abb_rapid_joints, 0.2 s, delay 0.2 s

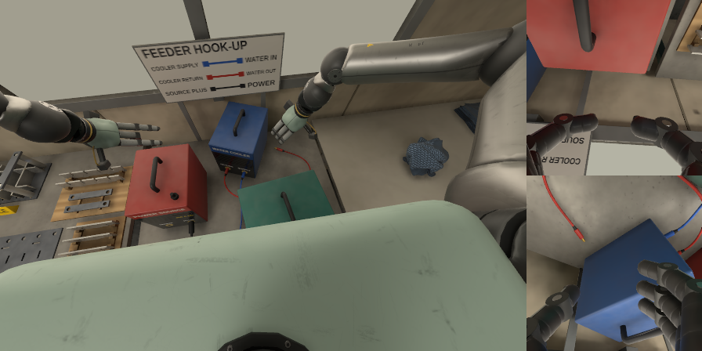R joints 99 45 -114 109 -52 -5 25, 558 -160 301, 24 24 -94, -61 79 5, 59, tips 0 -46 145, 23 33 146, 0 31 147, -23 33 147. L joints 93 78 -92 124 -69 -19 42, 532 372 389, 50 0 -87, 0 100 0, 30, tips 0 25 129, 23 -103 129, 0 -23 130, -23 -102 129. Torso joints 941. Base. Camera 117 -9 846, 44 -7 -90, -15 -99 0
T_ROB_R: MoveAbsJ [99.3,44.9,-114.4,108.8,-51.8,-5.3,24.8], vmax, fine, tool0;
T_ROB_R: g_MoveTo 59.0;
T_ROB_R: Set_thumb [0.0,-45.6,144.9];
T_ROB_R: Set_index [23.0,32.7,146.5];
T_ROB_R: Set_middle [0.0,31.1,146.6];
T_ROB_R: Set_ring [-23.0,32.9,146.7];
T_ROB_L: MoveAbsJ [93.3,78.3,-91.9,123.5,-68.7,-19.3,41.6], vmax, fine, tool0;
T_ROB_L: g_MoveTo 30.0;
T_ROB_L: Set_thumb [0.0,24.8,128.8];
T_ROB_L: Set_index [23.0,-103.0,128.8];
T_ROB_L: Set_middle [0.0,-22.9,130.5];
T_ROB_L: Set_ring [-23.0,-102.3,129.4];
Set_torso [940.8];
Set_base [0.0,0.0,0.0];

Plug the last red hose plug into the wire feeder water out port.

T_ROB_R: MoveAbsJ [99.6,48.7,-119.9,93.3,-47.4,11.8,-4.5], vmax, fine, tool0;
T_ROB_R: g_MoveTo 58.8;
T_ROB_R: Set_thumb [0.0,-45.5,144.2];
T_ROB_R: Set_index [23.0,32.8,146.4];
T_ROB_R: Set_middle [0.0,30.1,146.1];
T_ROB_R: Set_ring [-23.0,32.9,147.0];
T_ROB_L: MoveAbsJ [93.5,78.2,-91.8,123.6,-69.1,-19.1,41.8], vmax, fine, tool0;
T_ROB_L: g_MoveTo 29.8;
T_ROB_L: Set_thumb [0.0,24.9,128.7];
T_ROB_L: Set_index [23.0,-102.9,128.9];
T_ROB_L: Set_middle [0.0,-22.8,130.6];
Set_torso [938.7];
Set_base [-0.1,0.0,0.0];
